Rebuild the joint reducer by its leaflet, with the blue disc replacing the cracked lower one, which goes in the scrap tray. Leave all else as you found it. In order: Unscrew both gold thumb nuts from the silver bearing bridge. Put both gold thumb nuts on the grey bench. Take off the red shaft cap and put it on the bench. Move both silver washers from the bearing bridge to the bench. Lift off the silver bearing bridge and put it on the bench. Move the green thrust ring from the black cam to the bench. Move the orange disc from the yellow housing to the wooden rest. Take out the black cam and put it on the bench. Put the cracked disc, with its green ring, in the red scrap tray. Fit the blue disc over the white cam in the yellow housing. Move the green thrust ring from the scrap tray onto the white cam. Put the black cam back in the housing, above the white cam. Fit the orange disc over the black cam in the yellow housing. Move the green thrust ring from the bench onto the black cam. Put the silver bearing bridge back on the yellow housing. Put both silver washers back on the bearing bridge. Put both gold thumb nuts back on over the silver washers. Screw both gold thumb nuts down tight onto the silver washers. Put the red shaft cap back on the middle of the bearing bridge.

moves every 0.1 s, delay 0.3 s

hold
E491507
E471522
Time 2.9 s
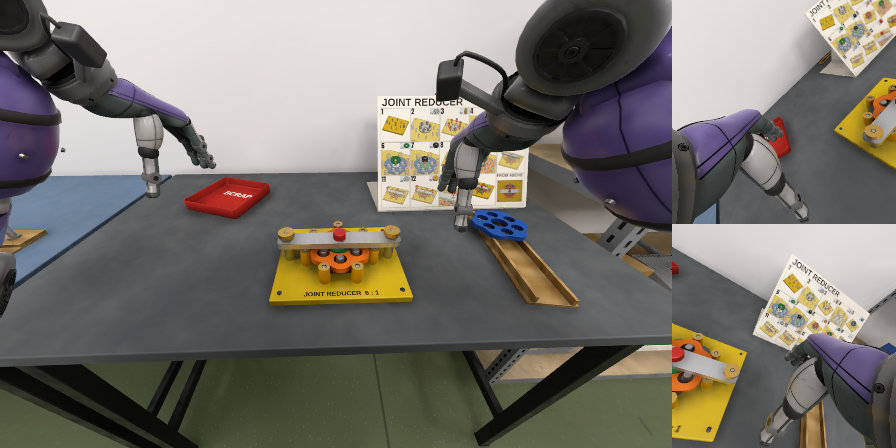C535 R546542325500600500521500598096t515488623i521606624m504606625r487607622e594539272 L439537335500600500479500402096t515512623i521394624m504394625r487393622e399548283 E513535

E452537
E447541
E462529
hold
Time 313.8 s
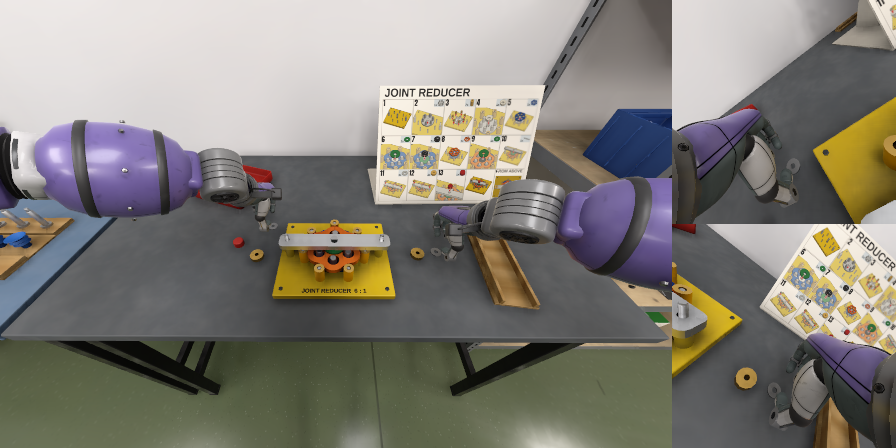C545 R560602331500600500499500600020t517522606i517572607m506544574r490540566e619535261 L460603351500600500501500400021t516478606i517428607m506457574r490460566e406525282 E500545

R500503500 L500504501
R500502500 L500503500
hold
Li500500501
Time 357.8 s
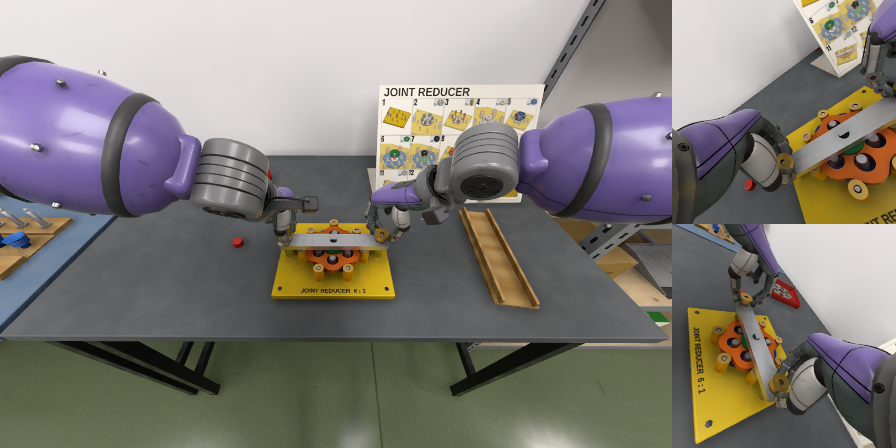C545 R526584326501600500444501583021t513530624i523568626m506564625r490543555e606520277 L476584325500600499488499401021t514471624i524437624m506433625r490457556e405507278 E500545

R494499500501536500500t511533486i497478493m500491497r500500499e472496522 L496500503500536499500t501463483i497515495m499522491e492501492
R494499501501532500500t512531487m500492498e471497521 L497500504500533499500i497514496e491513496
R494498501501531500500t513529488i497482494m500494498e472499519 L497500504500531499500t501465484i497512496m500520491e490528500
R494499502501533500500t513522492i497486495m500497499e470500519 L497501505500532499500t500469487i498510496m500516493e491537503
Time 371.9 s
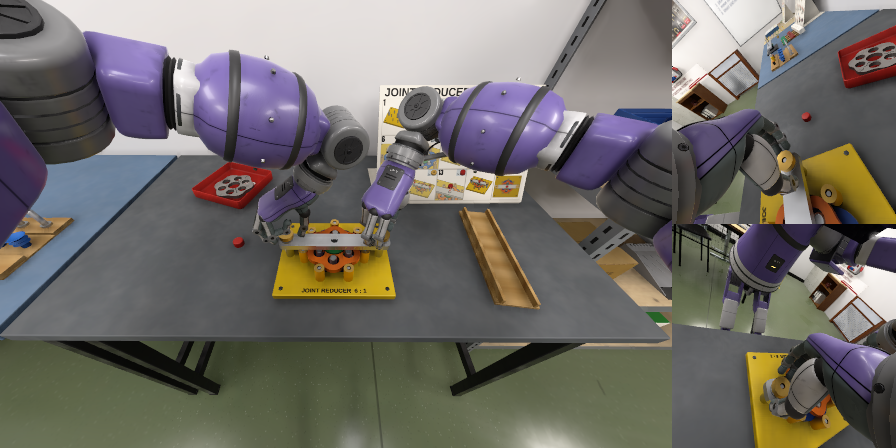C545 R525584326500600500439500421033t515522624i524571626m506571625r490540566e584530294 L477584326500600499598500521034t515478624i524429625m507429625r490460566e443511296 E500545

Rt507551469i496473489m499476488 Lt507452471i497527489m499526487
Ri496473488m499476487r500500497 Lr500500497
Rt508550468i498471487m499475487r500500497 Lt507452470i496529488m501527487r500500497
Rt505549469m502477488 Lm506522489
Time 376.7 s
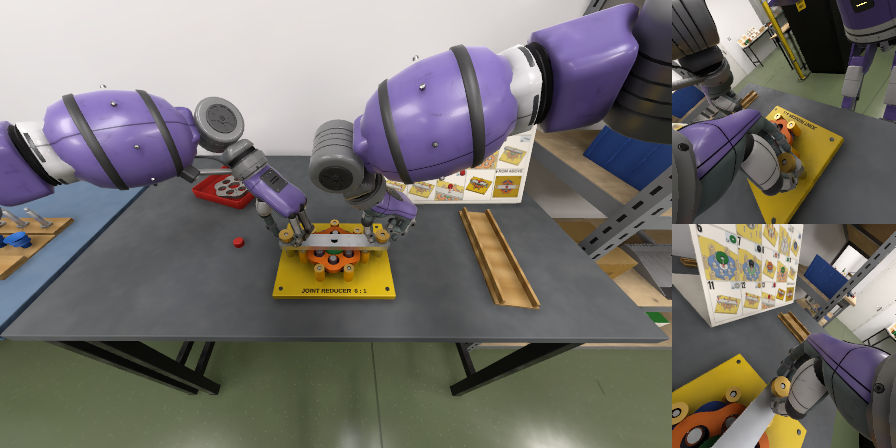C545 R525584326500600500587500550037t515520624i524571625m505572625r489542558e570503294 L477585325499600500402499519037t516480624i524427625m506429625r490458558e402528279 E500545

R500500500500463501500i500501500r500500502 L500499499500462499500
R500500500500464501500t500501500e539514485 L501499499500464500500e499481495
R500500500500464501500e539520484 L501500499500464500500
R501500500500463501500 L501500500500463500500
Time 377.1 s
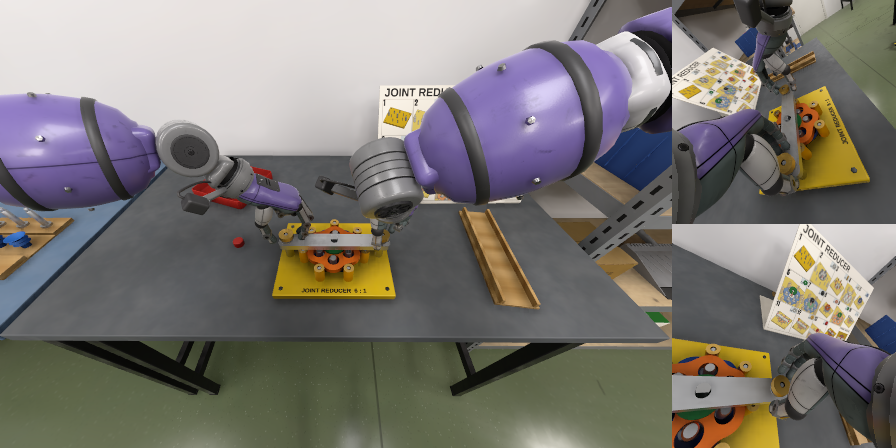C545 R525584326501600500538500593040t515519624i524574625m506574625r490540565e583502288 L477585325499600500411499454041t515481624i524426625m507426625r490460565e396519273 E500545

R501500500500461501500 L500500500500459500500
R501500500500460500500e524502481 L499500501501459500500e516499514
R501500501500462500500 L500499501501461500500
R500500501500465501500e509494489 L500500501500464500500
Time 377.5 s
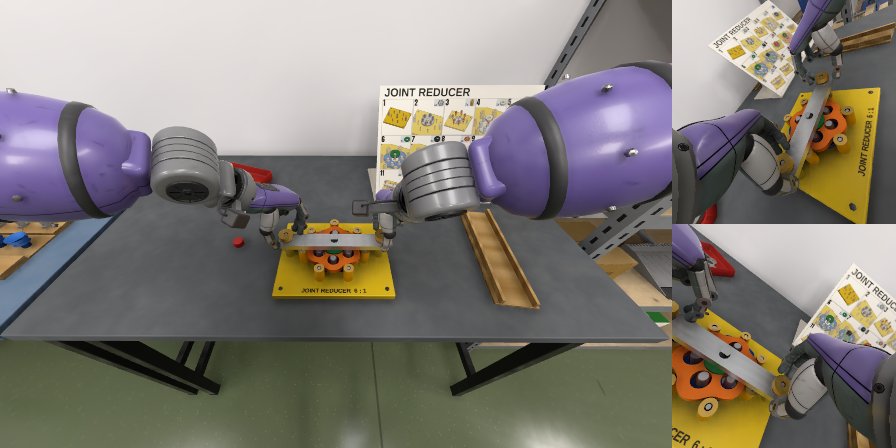C545 R525584325500600500483500599040t515519624i524574625m506574625r490540566e599508281 L477585325499600499448499415040t515481624i524426625m507426625r490460566e399516274 E500545

R500500501500467501500 L500501501500466501500
R500499502500468501500e505505497 L500500501500467501500e528497520
R500500502500470500500e510524500 L500500500500469501500
R501501501500470500500e509534503 L500500500500470501500
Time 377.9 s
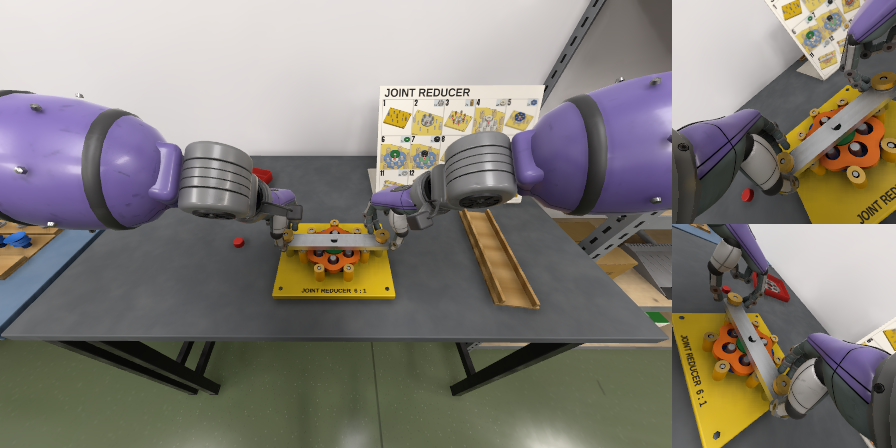C545 R525584325500600500429500571040t515519624i524574625m506574625r490540566e603506276 L477585325500600500507500400040t515481624i524426625m507426625r490460566e407516282 E500545

R501501500500467500500e505538506 L500501500499467500500
R500500500500460500500 L500501500499460500500
R500500500500455500500e488536516 L501500500500455501500e539500516
R500500500500450501500 L501500500499451501500e544485513
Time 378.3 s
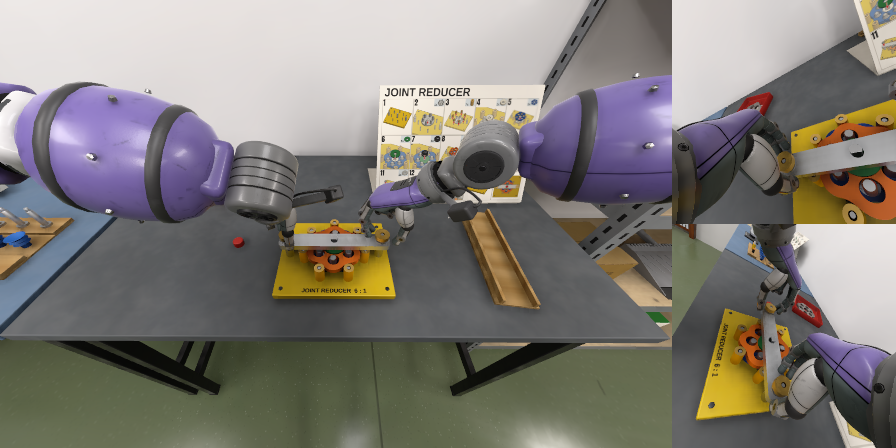C545 R525584326500600500408500539040t515519624i524575625m506574625r490540566e606518277 L476584325500600500545500411040t515481624i524426625m507426625r490460566e418515289 E500545

R501501500500447500500 L500500500499447501500e543478508
R499500500500443500500 L500499500500443501500e542483506
R499500500500446499500 L500499500500447501500e530496505
R499500500500464499500 L500499501500465500500
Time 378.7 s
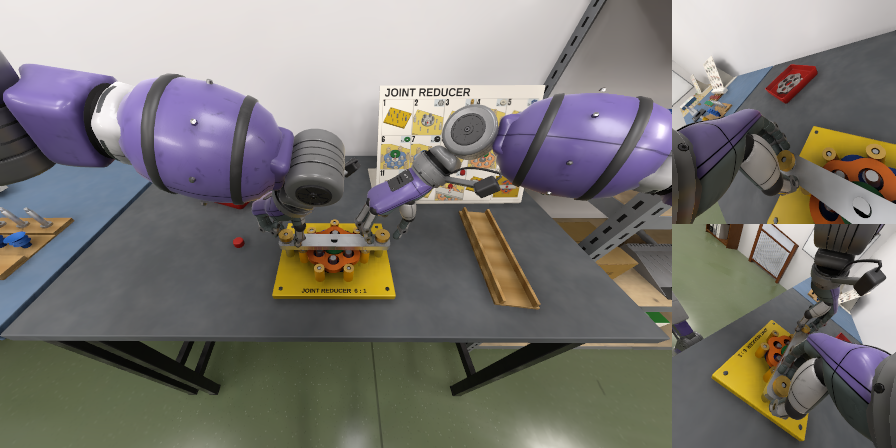C545 R526584326499600500408500462040t515519624i524575625m506574625r490540566e597529286 L476585325500600499595500470040t515481624i524426625m507426625r490460566e435511295 E500545

L500501500
hold
R500499500501500499500
R500500501t500502500i500499500m500498500 L500500500500500500500t500498500i500501500m500503500
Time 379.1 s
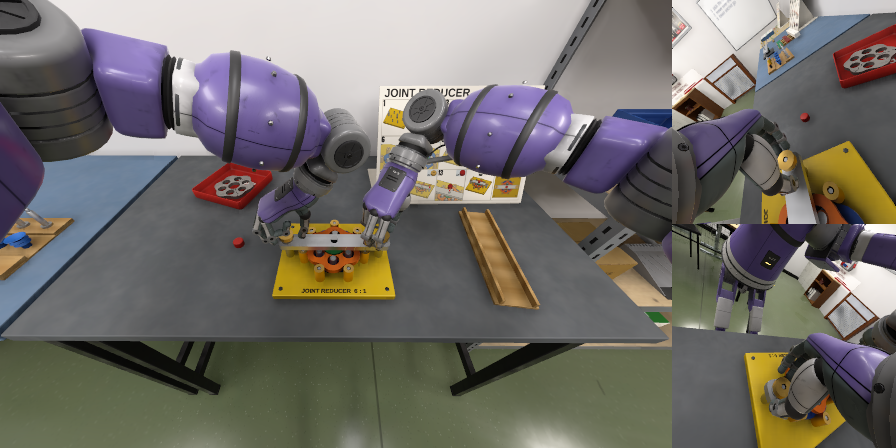C545 R525585325499600499439499421040t515519624i524575625m506574625r490540566e585531293 L477585325500600499598500522040t515481624i524426625m507426625r490460566e443511296 E500545

Rt500508500i500493500m500493500 Lt500492500i500507500m500508500
Rt500511500i500489500m500489500 Lt500488500i500511500m500511500
Rt500504499i499499500m500498499 Lm500505500
Rt502521494i498491498m500491497r500500499 Lt500496500i500499500m500502500
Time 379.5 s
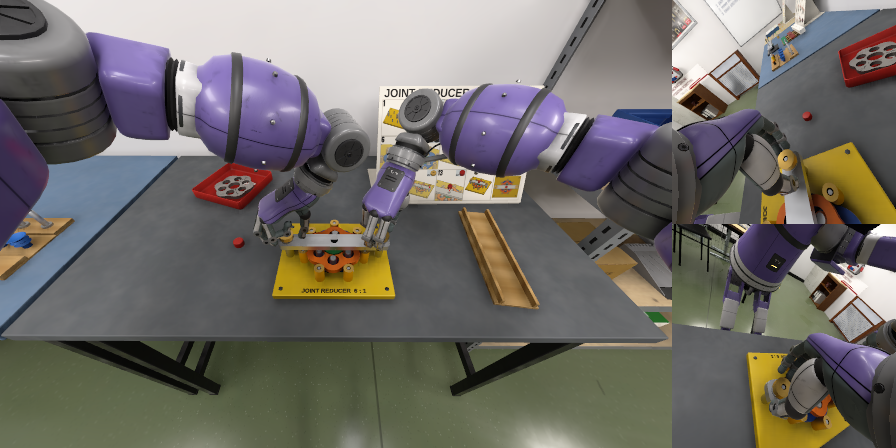C545 R525584326500600500439500421036t515522624i524573625m506572625r490540566e585530293 L477585325500600499598500522036t515479624i524428625m507429625r490460566e443511296 E500545

Rt505540481i497482493m499482491r500500497 Lt500493498i499504499m499505498
Rt508552468i497473489m499474487 Lt503472489i498515495m499516493r500499498
Rm499474486r500500497 Lt506457477i497525491m499524488r500500497
Rt508550468i497474489m500473486r500500497 Lt506455475i496526490m499524488
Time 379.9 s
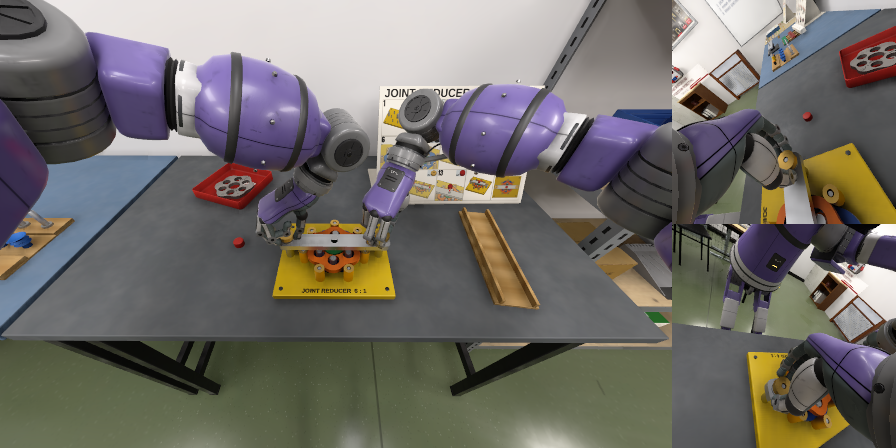C545 R525585326500600500439500421022t515529624i523565624m506566624r490540564e585530293 L477585325500600499598500522024t515472625i524431625m506434626r490460566e443511296 E500545

Rt507548470i497475490m500474487 L500499501t506457476i496526490m497524488r500500497
Rt506546473i497478491m499476488r500500497 Lt509462480i496524491m495522489r500500497
Rt505542478i496482493m500480491r500501497 Lt509466484i497521493m496519491
R500500498499502500500t504536484i495487496m498483493 L500499503501503500500t510472488i496516495m495516493r500499497
